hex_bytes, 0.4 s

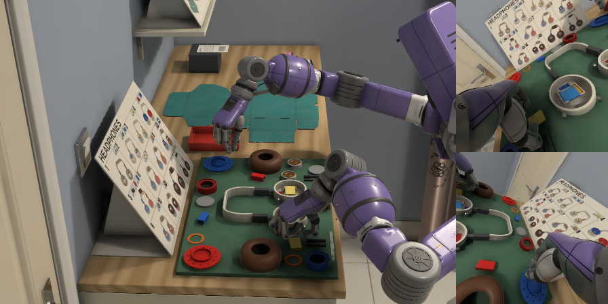R -17 903 1656, 0 100 -1, -72 0 -70, 0, tips 15 39 125, 16 56 126, 6 43 75, -10 40 66. L 128 956 1307, 0 100 0, 100 0 1, 20, tips 16 -23 107, 17 -71 108, 6 -43 74, -10 -40 66. Base. Camera 988, -1 48 87, 100 3 0

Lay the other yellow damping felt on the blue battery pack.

6978138348007EF924FFF800800800800800800800800800800800800800800800800800800CC1800800800800800800800800800800800800800800800
